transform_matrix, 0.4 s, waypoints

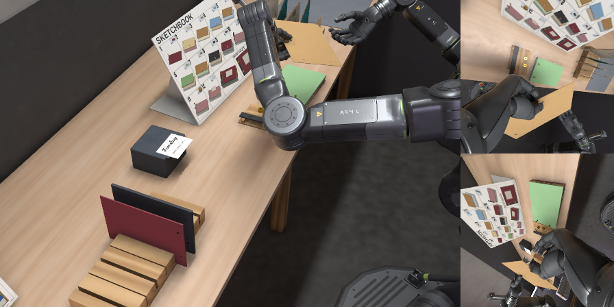R 568 -94 255, 25 95 20, 22 15 -96, 24, tips 15 28 124, 21 66 125, 4 66 125, -13 66 121, -28 69 109. L 558 128 292, -1 -97 -24, -32 -23 92, 0, tips 15 -41 124, 22 -53 125, 5 -51 125, -12 -49 122, -28 -50 109. Base. Camera -339 1087 1016, 58 -48 -66, -64 -77 0
right matrix: 0.944 0.220 0.246 0.568 -0.281 0.145 0.949 -0.094 0.173 -0.965 0.199 0.255; gripper: 0.024; thumb: 0.015 0.028 0.124; index: 0.021 0.066 0.125; middle: 0.004 0.066 0.125; ring: -0.013 0.066 0.121; little: -0.028 0.069 0.109
left matrix: 0.947 -0.320 -0.010 0.558 -0.086 -0.225 -0.970 0.128 0.308 0.920 -0.241 0.292; gripper: 0.000; thumb: 0.015 -0.041 0.124; index: 0.022 -0.053 0.125; middle: 0.005 -0.051 0.125; ring: -0.012 -0.049 0.122; little: -0.028 -0.050 0.109
base: 0.000 0.000 0.000

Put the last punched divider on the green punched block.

right thumb: 0.015 0.027 0.124; ring: -0.013 0.067 0.121
left matrix: 0.944 -0.329 -0.033 0.566 -0.096 -0.177 -0.979 0.103 0.317 0.927 -0.199 0.292; thumb: 0.014 -0.069 0.110; index: 0.020 -0.039 0.119; middle: 0.005 -0.043 0.120; ring: -0.012 -0.043 0.119
